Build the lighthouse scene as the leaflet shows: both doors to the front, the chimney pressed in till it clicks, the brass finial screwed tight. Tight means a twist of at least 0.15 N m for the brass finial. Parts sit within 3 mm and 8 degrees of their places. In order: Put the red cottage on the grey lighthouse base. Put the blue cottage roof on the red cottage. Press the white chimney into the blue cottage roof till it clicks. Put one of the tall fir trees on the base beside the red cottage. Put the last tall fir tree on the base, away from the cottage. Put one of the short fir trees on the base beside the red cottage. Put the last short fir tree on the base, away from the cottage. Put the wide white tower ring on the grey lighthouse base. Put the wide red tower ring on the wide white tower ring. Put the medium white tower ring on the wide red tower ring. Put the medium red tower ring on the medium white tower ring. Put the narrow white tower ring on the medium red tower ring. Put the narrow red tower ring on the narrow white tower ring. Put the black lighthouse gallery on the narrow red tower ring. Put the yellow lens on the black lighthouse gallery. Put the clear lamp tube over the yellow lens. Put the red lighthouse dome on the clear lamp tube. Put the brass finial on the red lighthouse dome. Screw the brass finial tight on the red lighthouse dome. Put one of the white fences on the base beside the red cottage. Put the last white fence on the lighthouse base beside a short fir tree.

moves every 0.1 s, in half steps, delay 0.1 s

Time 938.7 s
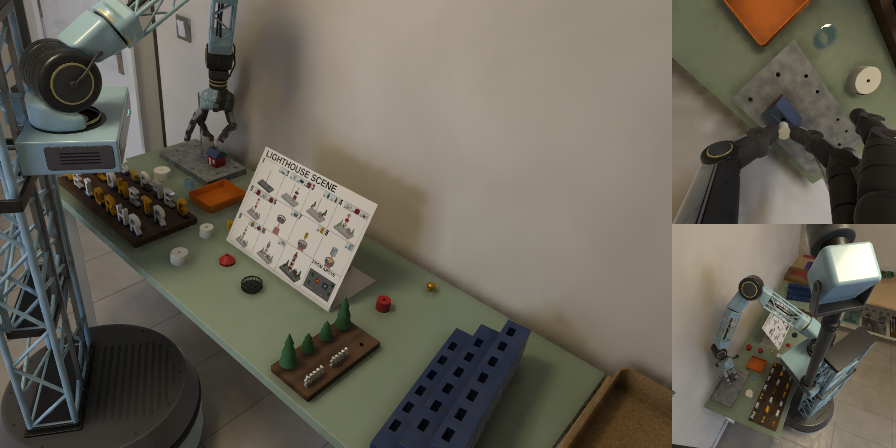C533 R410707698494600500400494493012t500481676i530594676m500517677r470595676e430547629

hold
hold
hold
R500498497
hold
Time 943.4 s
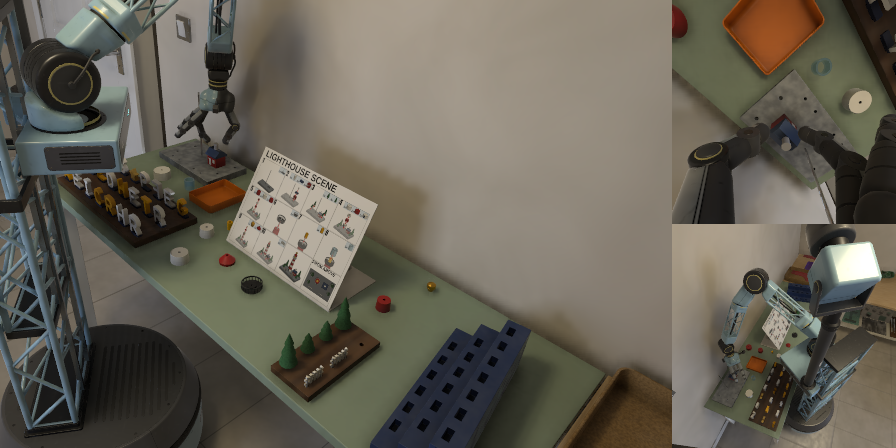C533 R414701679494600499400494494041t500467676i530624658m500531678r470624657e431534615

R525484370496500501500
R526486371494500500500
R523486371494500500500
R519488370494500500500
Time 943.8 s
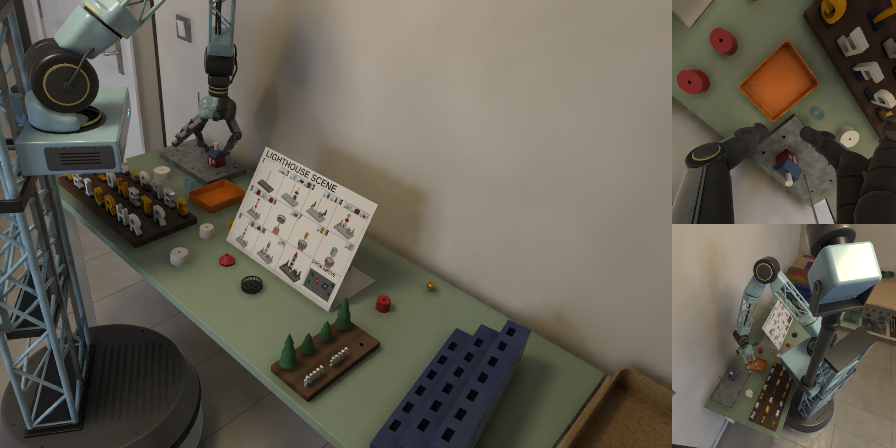C533 R420698652495600497400495493043t500466676i530624657m500532678r470624657e431524601

R521490365494500500500
R521492365494498500500
R519494367493498501500
R524494368489500499500
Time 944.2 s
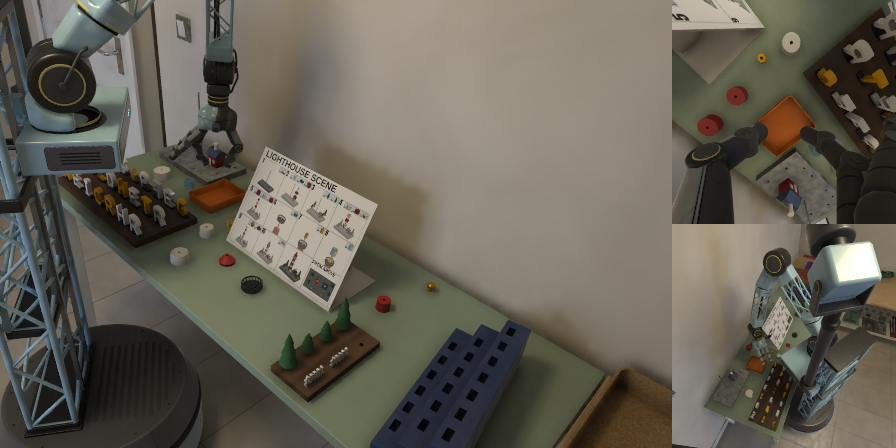C533 R424696624495600494400495493043t500466676i530625657m500532678r470624657e431517587

R532494372487502498500
R540500372487502498500
R549506373489500499500
R553508375489500499500
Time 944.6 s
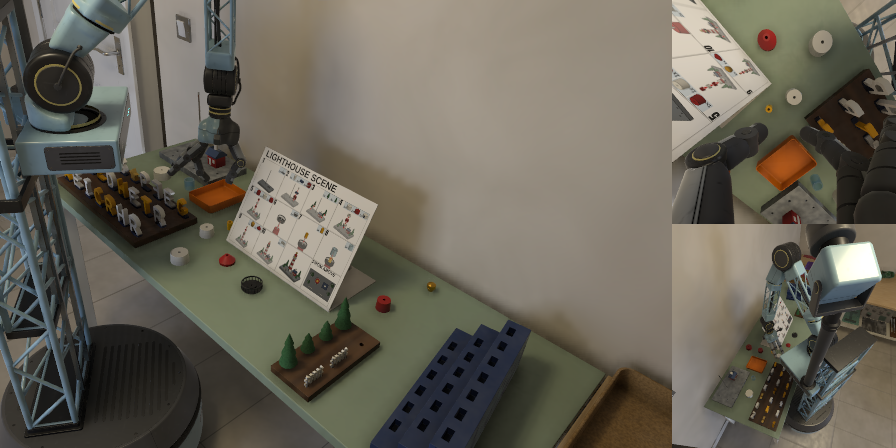C533 R432695596496599487400495494043t500466676i530625657m500532678r470624657e432515575

R551506376489500499500
R550504377489500499500
R550504377487502498500
R550504380486502496500
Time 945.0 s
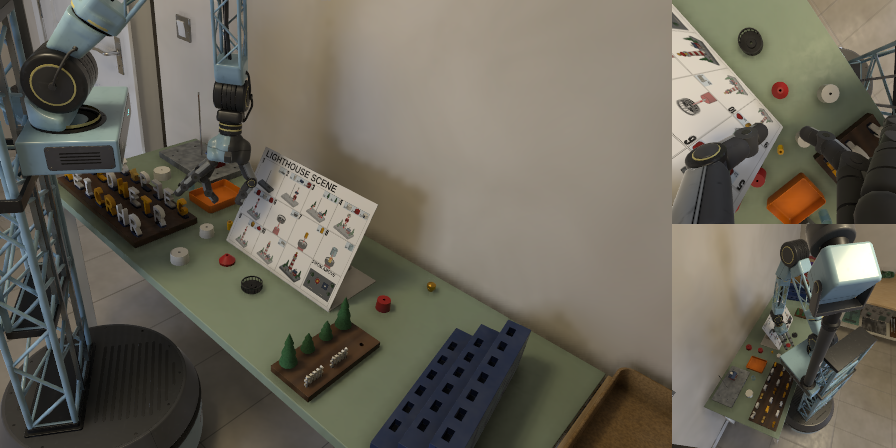C533 R443697570496598480400495494043t500466676i530625657m500532678r470624657e436515563

R551504385486502496500
R555504386487500498500
R558504384490500498500
R555502381493500498500
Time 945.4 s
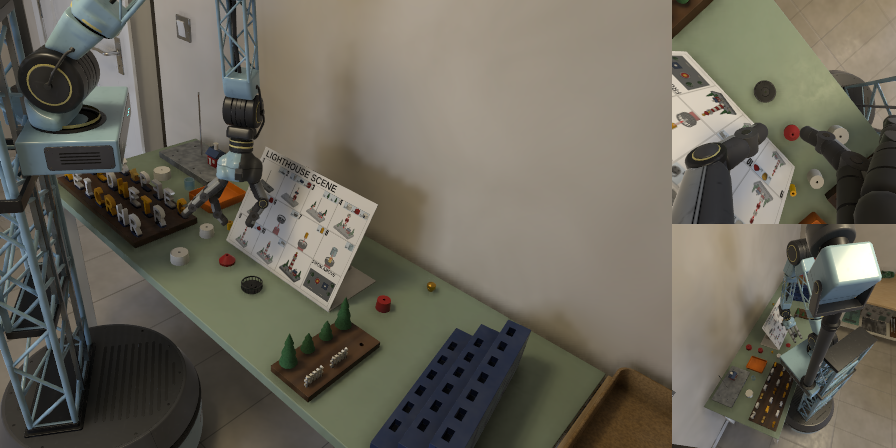C533 R454698546497596472400495495043t500466676i530625657m500532678r470624657e439517553

R554502382495500497500
R557502379
R559502375496500498500
R560502374496500498500
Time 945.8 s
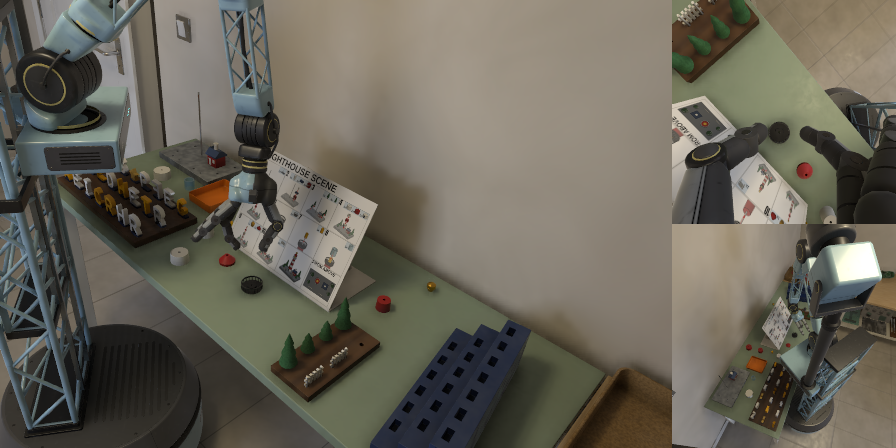C533 R466698521498595470400496495043t500466676i530625657m500532678r470624657e441520537

R559504375496500498500
R558506378496500498500
R557508379
R554516382496500498500
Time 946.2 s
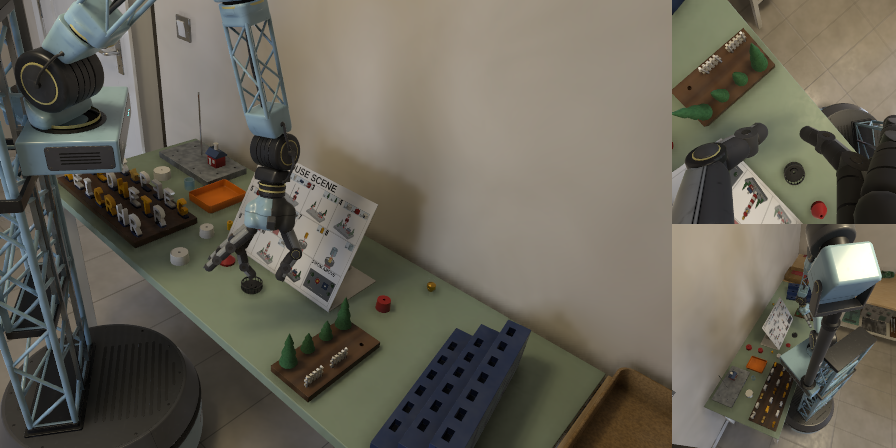C533 R478699494498595468400496495043t500466676i530625657m500532678r470624657e442525520

R551524385
R547534398496498498500
R539538416
R526540448
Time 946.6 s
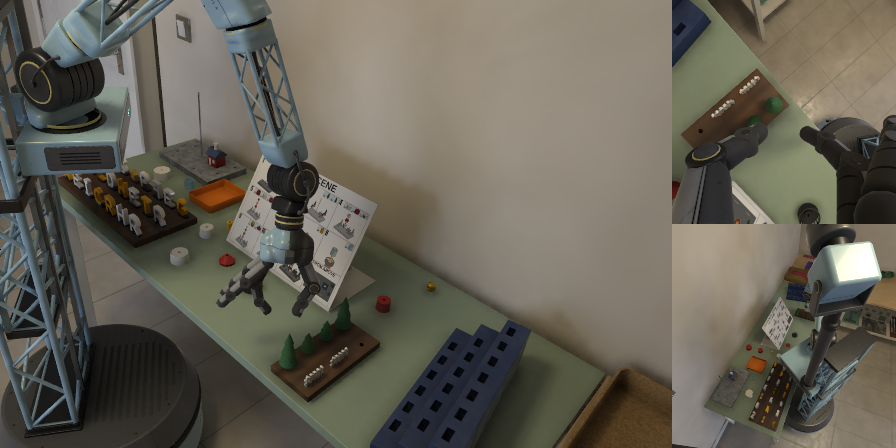C533 R489705472498594467400496495043t500466676i530625657m500532678r470624657e445535506

R515534474
R506520492
R504506499
R501500502
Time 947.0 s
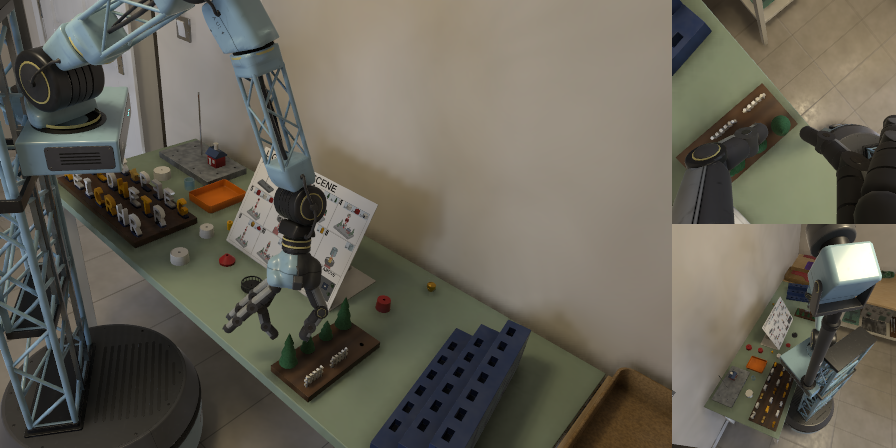C533 R491711466498594466400496494043t500466676i530625657m500532678r470624657e448540504

hold
hold
hold
hold
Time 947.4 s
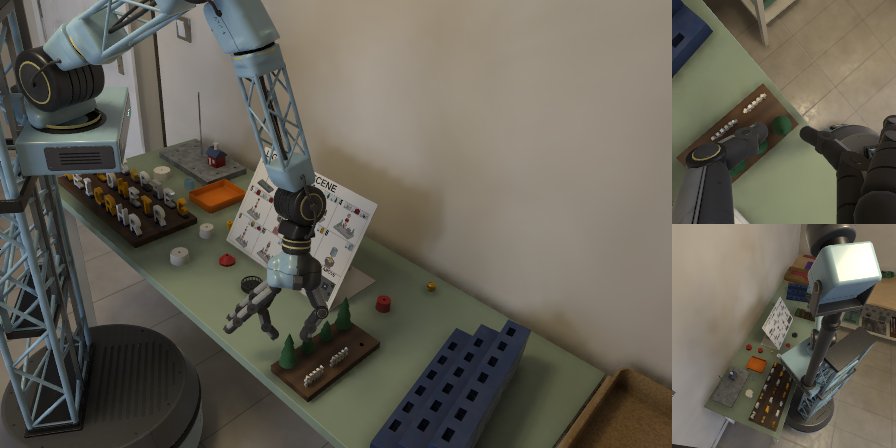C533 R491711466499594466400496494043t500466676i530625657m500532678r470624657e448540505

R500500503
hold
hold
hold
R502518499
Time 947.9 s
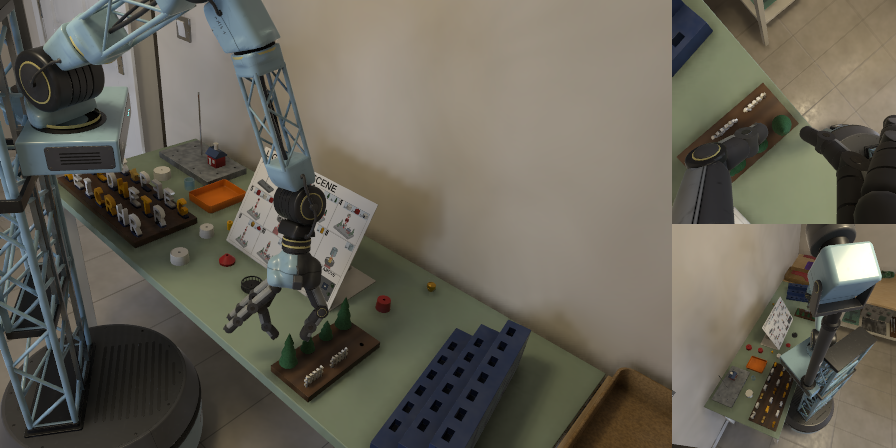C533 R491711467499594466400496494043t500466676i530625657m500532678r470624657e448540505

R502538496
R500554497
R499554498
R500546503
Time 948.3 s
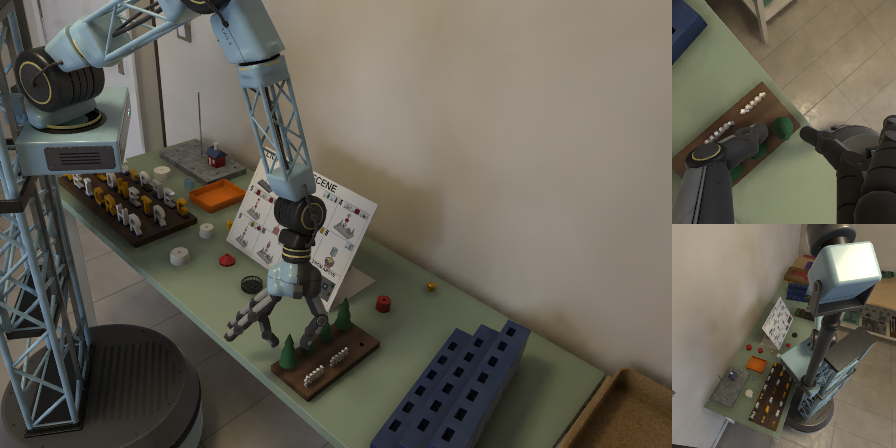C533 R492719466498594466400496494043t500466676i530625657m500532678r470624657e454548506

R501536502t500502500m500499500
R500520503t500505500m500496500
R500508503
Rt500505500m500496500
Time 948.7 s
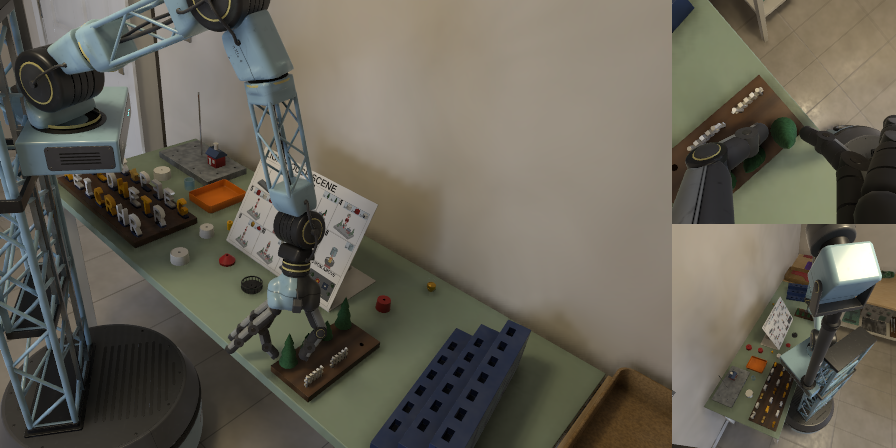C533 R492726466499594466400496494038t500468676i530625657m500530678r470624657e457552507

Rt500505500m500496500
Rt500505500m500496500
Rt500505500m500496500
Rt500505500m500496500
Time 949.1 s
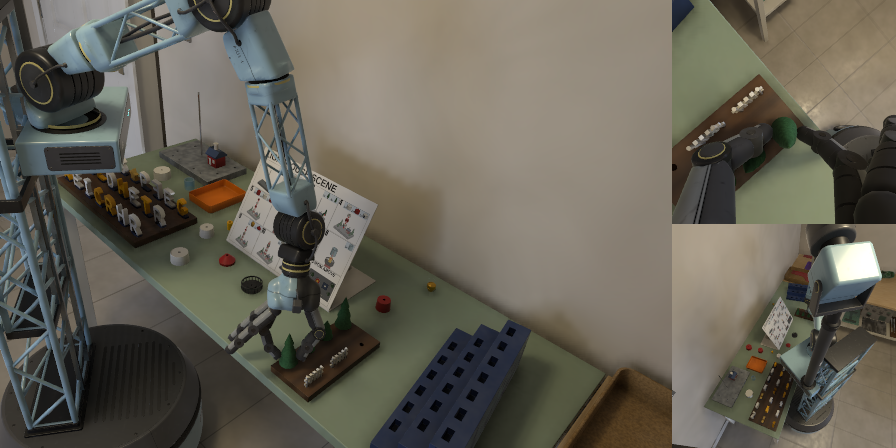C533 R492726466499594466400496494028t500474676i530625657m500525678r470624657e457552507

Rt500501500m500500501
R498498501t500502499i500498501m500495499r500499501
R498484501t500505498i500494505m500490497r500493506
R495468504i500493506
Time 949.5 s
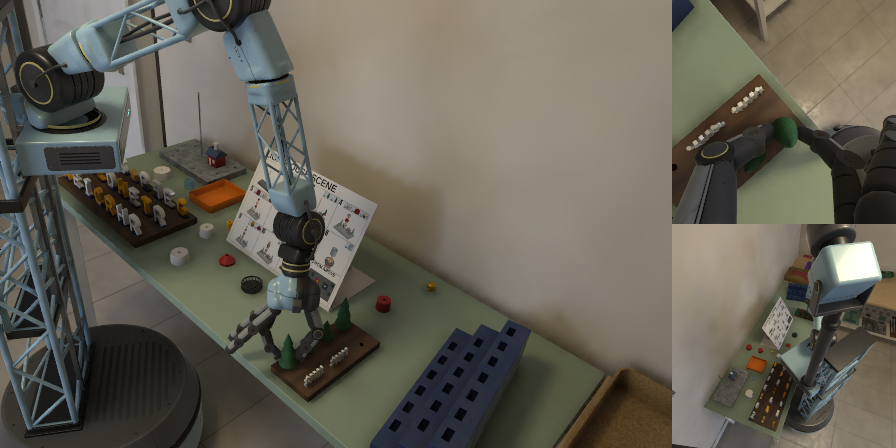C533 R492725467499594466400496494026t500475676i530623658m500525678r470624658e456551507

R488450523500498500500t500506498i500492506m500490497r500492506
R482442547500496500500i500492506m500491497r500492506e472440529
R472446577500492500500i500492506r500492506e480438557
R460456598500488500500i500492505r500492505e490442583
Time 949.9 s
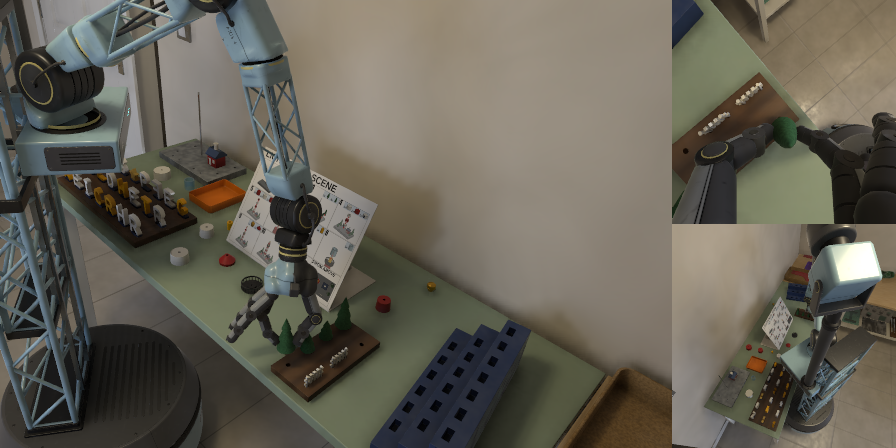C533 R489715473500594466400497492024t500476676i530614666m500524678r470614666e452539514

R454464612498488501500i500492505r500492505e494448600
R450470617498488501500i500492505r500492505e494456603
R449474615498490501500i500492505r500492505e491462600
R452478616498490501500i500492504r500493504e488468593
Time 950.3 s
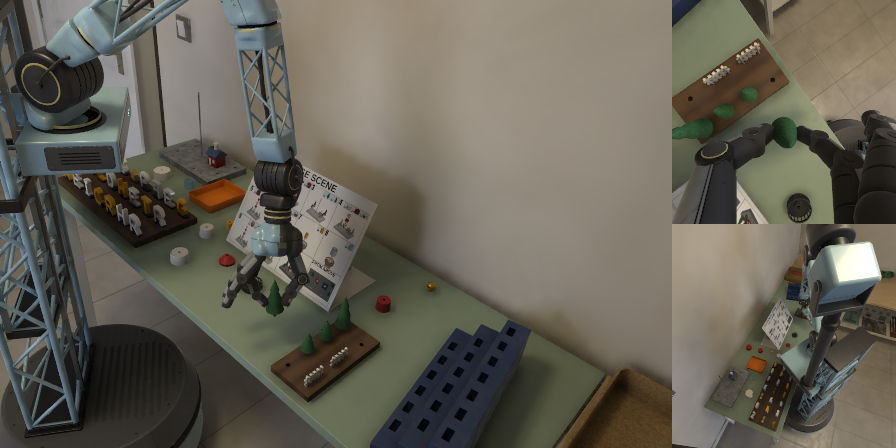C533 R479707496504594465401497483024t500476676i530604672m500523678r470604672e450529536

R452482618498490501500e485472584
R449484618498490501500e483474575
R449482618497490500500i500496501r500498501e481476570
R449484618497490500500
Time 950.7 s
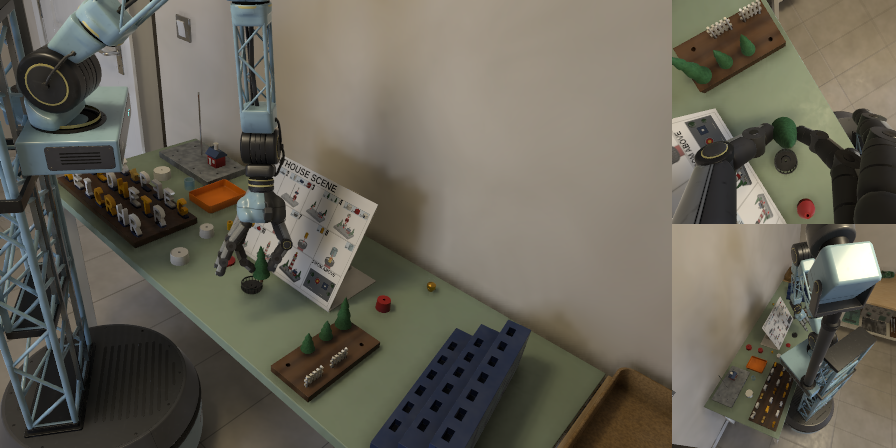C533 R468703521506593464403497476024t500476676i530597675m500523678r470599675e446524553

R450486620498488501500
R447490620498486501500
R446490618498486501500
R446490615498486501500
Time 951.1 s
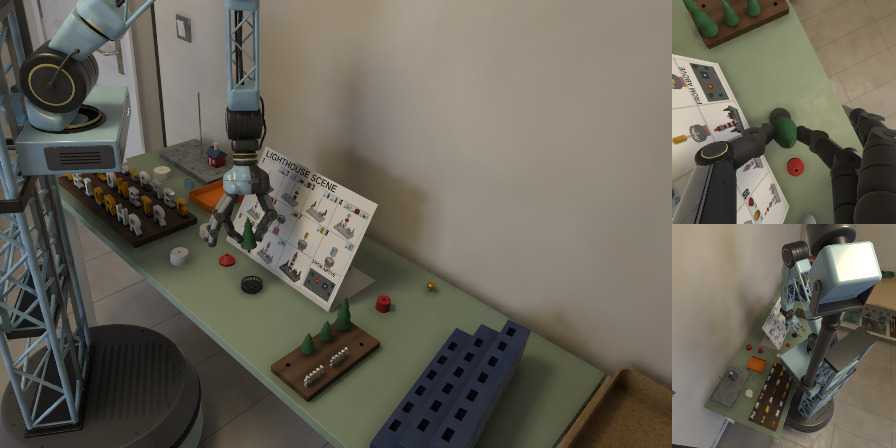C533 R457700546510592463406497467024t500476676i530594676m500523678r470598675e441520569

R447488612498484501500
R447490612500480500500
R448488614500478500500e470494563
R449490615501478502500
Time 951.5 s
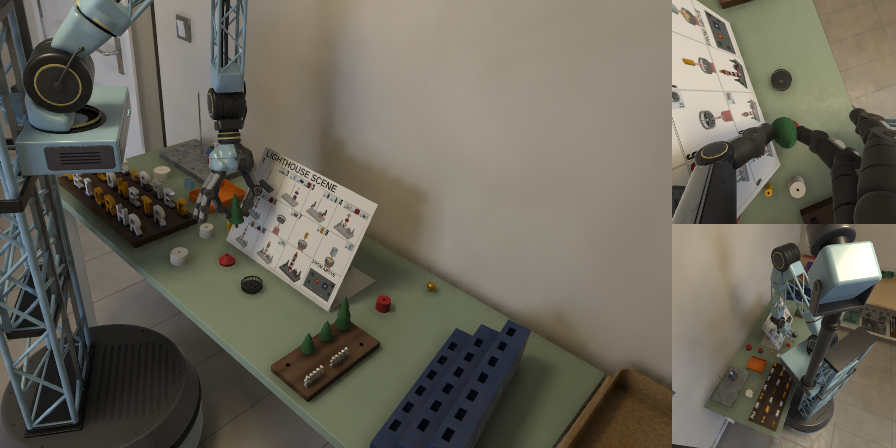C533 R446698570515592464411497455024t500476676i530594676m500523678r470598675e434519584

R452490616501476502500
R455492616501474502500
R459496618501474502500
R466502619501474502500
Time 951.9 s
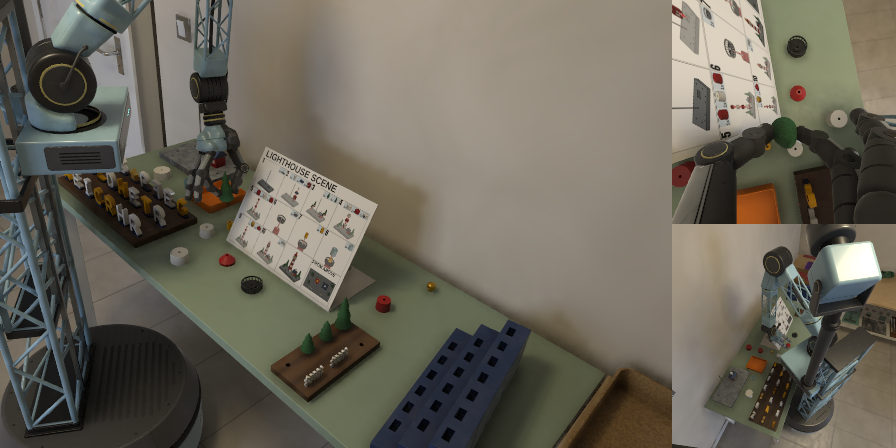C533 R435696594521592467420497440024t500476676i530594676m500523678r470598675e427519597

R474504623501474502500
R481508625503472503500
R488510624503472503500
R494512624504474502500e503530543
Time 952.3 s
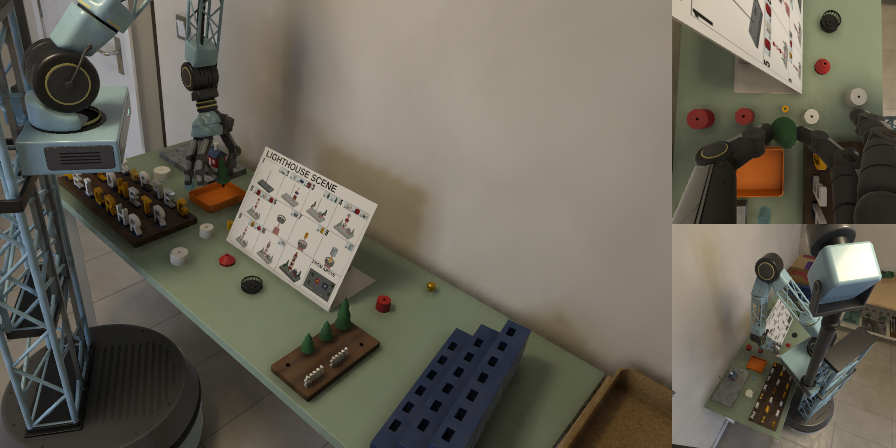C533 R430697620526593472434496425024t500476676i530594676m500523678r470598675e424523609

R497514625504476502500
R500516625503476503500
R501520626503478503500
R501524626503478500500
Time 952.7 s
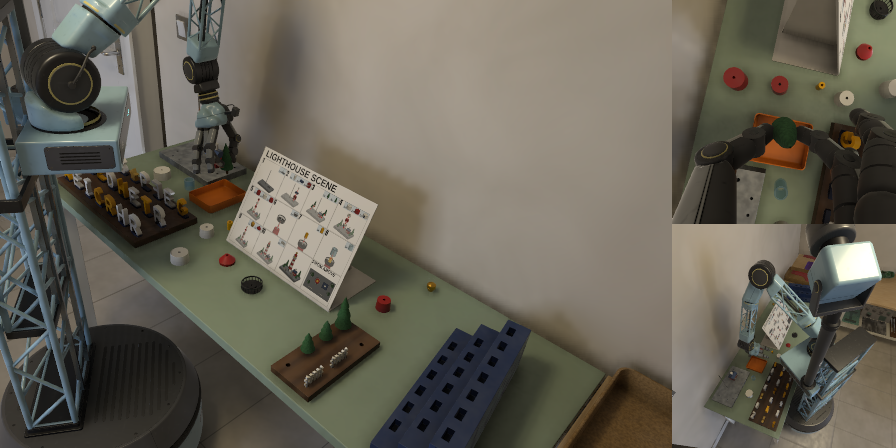C533 R429700647528593478448496415024t500476676i530594676m500523678r470598675e426531618

R499524628503478500500
R497526627503480500500
R495532623503482500500e503562553
R492538616503482500500
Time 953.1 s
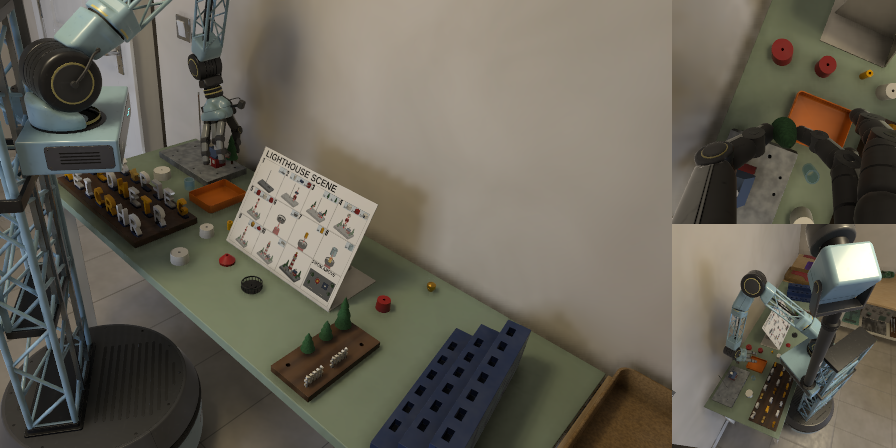C533 R428705674530594483461495408024t500476676i530594676m500523678r470598675e426544630

R494542597503486500500
R495544576503490500500
R498542547504492499500
R500536521
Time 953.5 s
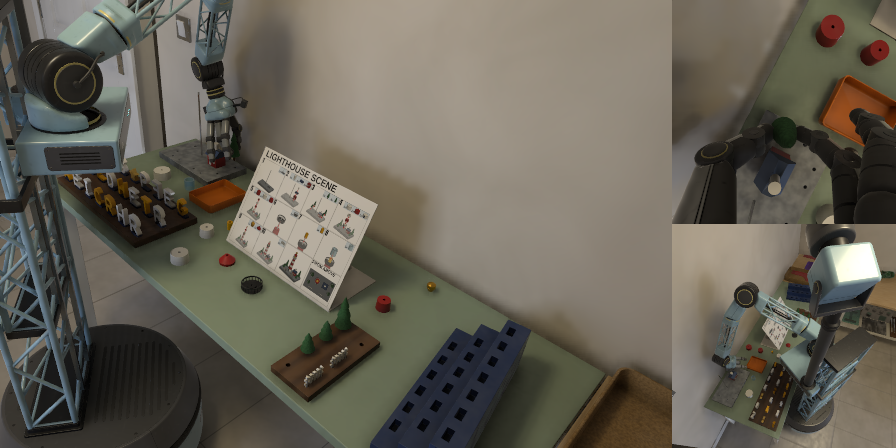C533 R427713692531594485469495405024t500476676i530594676m500523678r470598675e425554638

R501520504
R502508499
R502500499500500500500
hold
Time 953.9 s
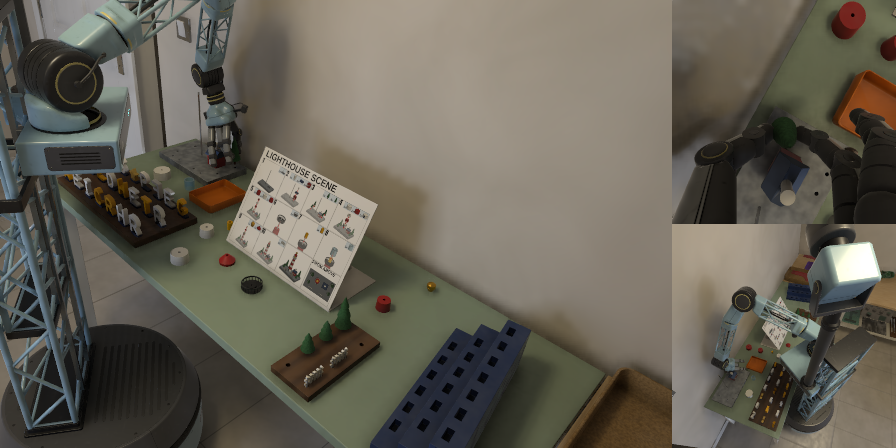C533 R427718695532594487471497404024t500476676i530594676m500523678r470598675e425558641

hold
R500506500
R500514500497500500500
R500520500
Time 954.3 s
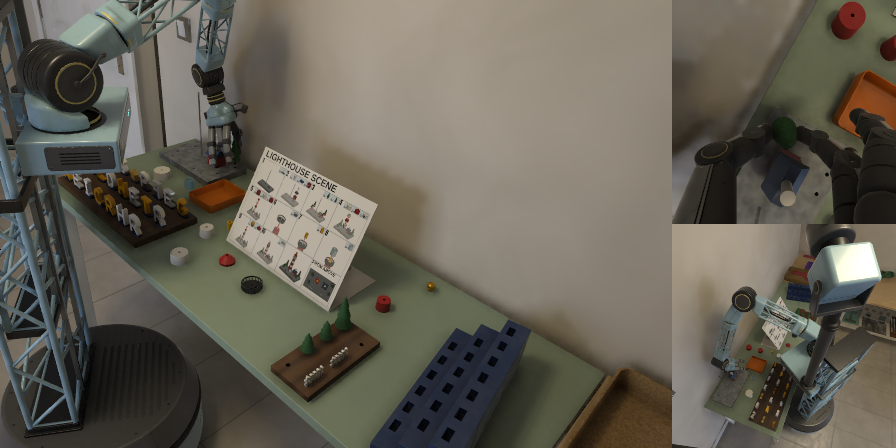C533 R427719695531594487471496404024t500476676i530594676m500523678r470598675e425560642

R500520500
R500518500
R500516500
R500510500
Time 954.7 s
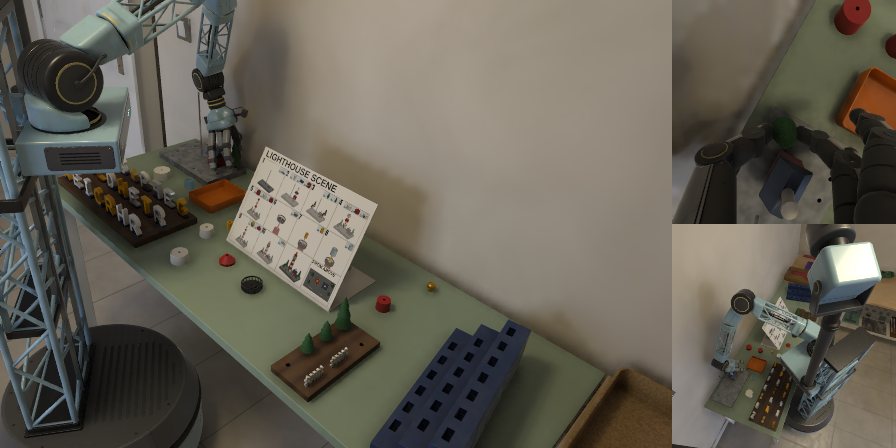C533 R427723695531594486471495404024t500476676i530594676m500523678r470598675e425563644

hold
hold
hold
hold
R502500499t500503500m500495499
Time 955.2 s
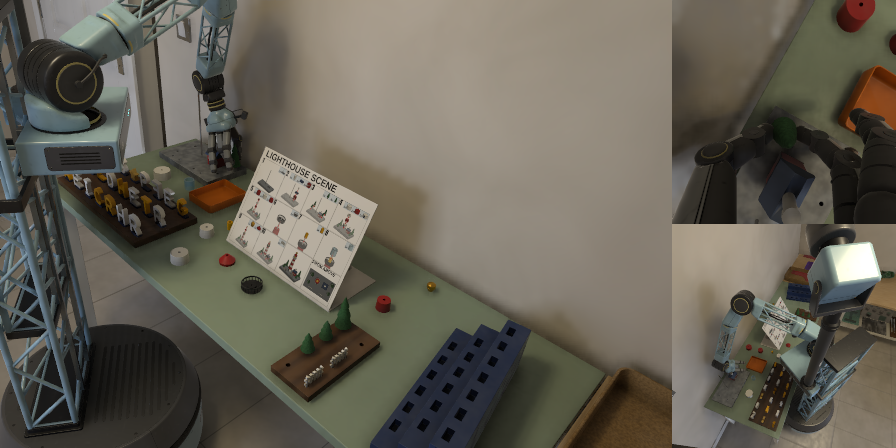C533 R427724695532594486471495404024t500476676i530594676m500523678r470598675e425563644

R502500499500502500500t500501500m500499500
Rt500499500m500501500
R500500500500498500500
Rt500499500m500501500
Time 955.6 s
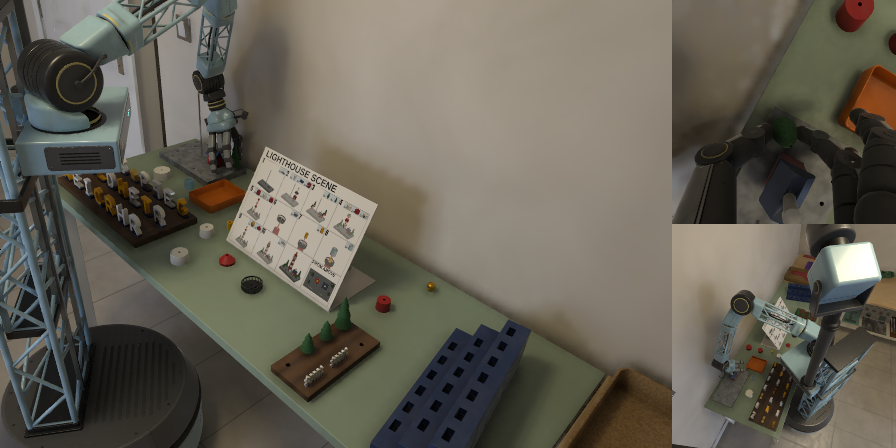C533 R427724695531594486471495405027t500475676i530594676m500525678r470598675e425563644

Rt500498500i500502499m500501500r500502499
Rt500494500i500506498m500505500r500505497
Rt500493500i500517491m500505500r500515491
Rt500495500i500520489m500503500r500519487
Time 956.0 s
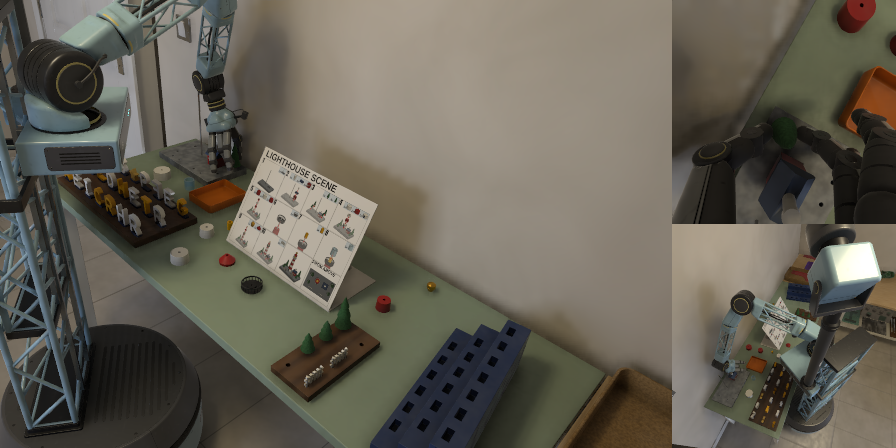C533 R427724695532594486471495404035t500470676i530601673m500528678r470603672e425563644

Rt500498500i500519488r500516489
Ri500513490r500513490
Ri500509493
R499496498i500506495r500505496
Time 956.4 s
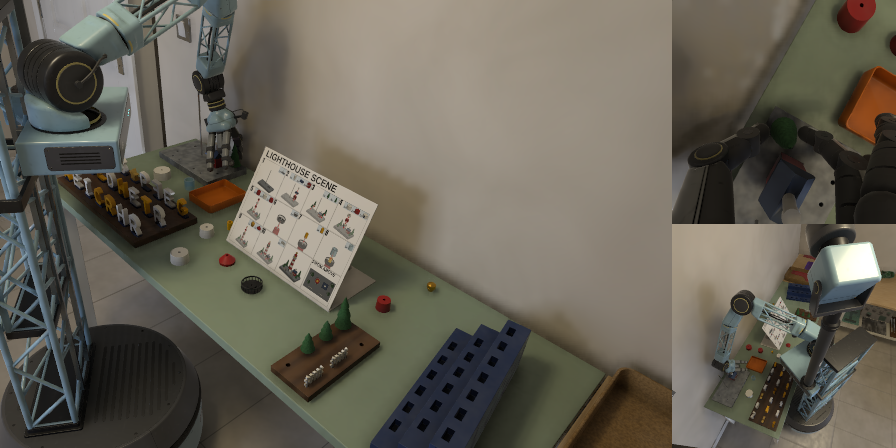C533 R427724695532594486471495404038t500468676i530619661m500529678r470620661e425563644

R500478497r500503498
R502452496t500499500i500501499m500501500
R505418488501502502500t500497500i500502498m500503500e507440459
R506396474500504503500e508420442
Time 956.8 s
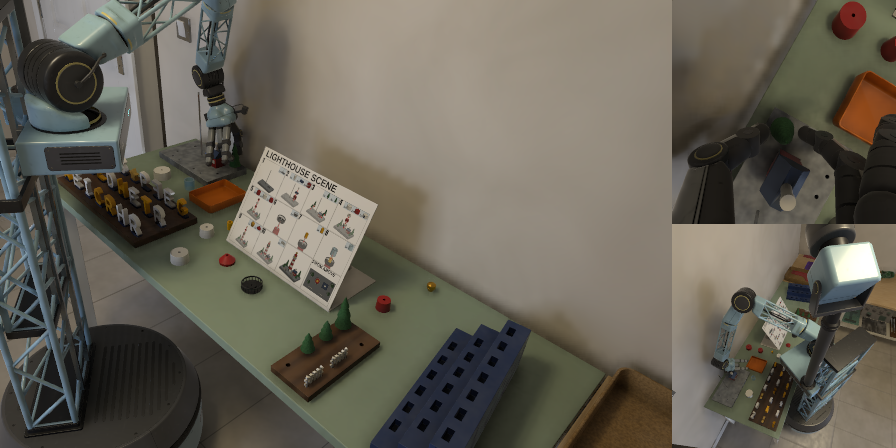C533 R427715694531594486471496404039t500468676i530622659m500530678r470624658e425556639

R506390449500506503500i500503497m500502500r500501499e504408428
R507398425500508503500r500502498e500406421
R510416401500512503500e501408412
R511430385501514504500
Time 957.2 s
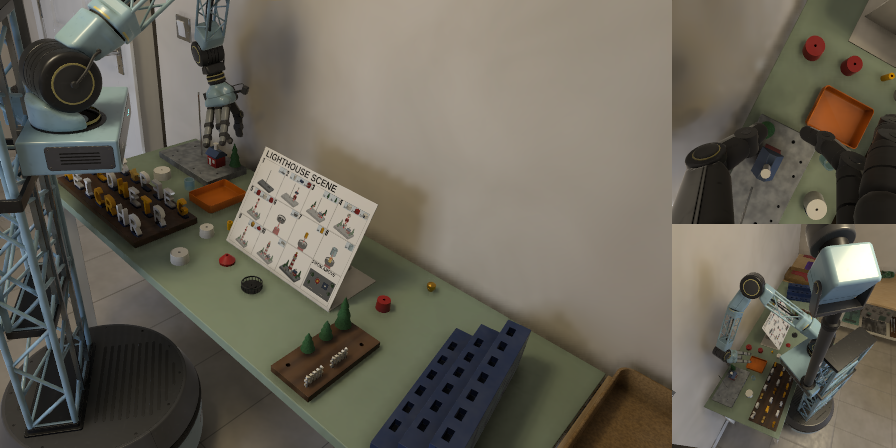C533 R429694679529595485466496406043t500466676i530622659m500532678r470623659e425536623

R512450373500514506500i500504496
R514466369500516506500
R517480367500516506500
R518488368500516506500
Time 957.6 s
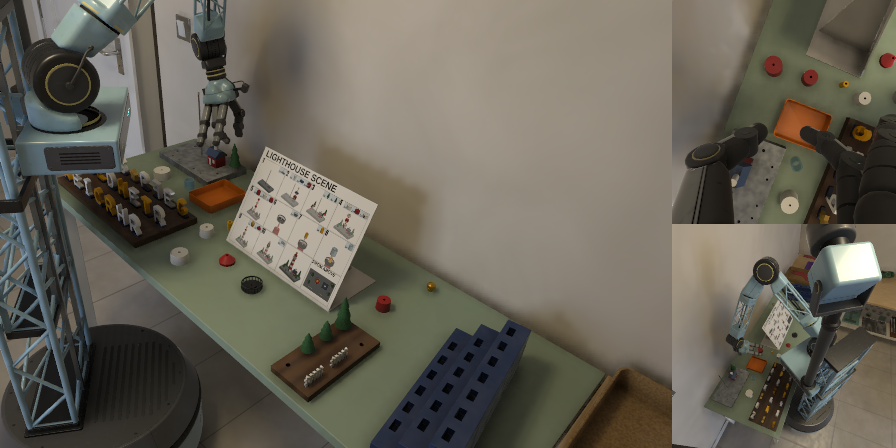C533 R432686653525596484456496410043t500466676i530622659m500532678r470623659e425521605

R515492368500518506500
R511494369502518506500
R507494367502518506500
R508494366502520506500
